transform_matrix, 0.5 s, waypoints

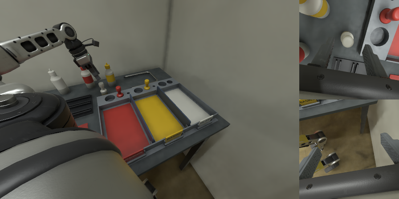R 379 -172 1054, 20 51 -84, 93 -36 0, 110. L 285 608 961, 25 -10 -96, -38 -92 0, 53. Base. Head 42 42. Camera 102 56 1234, 55 50 -67, 67 -74 0
right matrix: 0.304 0.931 0.200 0.379 0.779 -0.364 0.510 -0.172 0.548 0.001 -0.836 1.054; gripper: 0.110
left matrix: 0.888 -0.383 0.254 0.285 -0.370 -0.924 -0.102 0.608 0.274 -0.004 -0.962 0.961; gripper: 0.053
base: 0.000 0.000 0.000
head: 0.733 0.733

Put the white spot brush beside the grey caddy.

right matrix: 0.304 0.931 0.199 0.379 0.779 -0.364 0.510 -0.172 0.548 0.000 -0.837 1.054
left matrix: 0.888 -0.384 0.253 0.283 -0.371 -0.923 -0.100 0.607 0.272 -0.005 -0.962 0.913
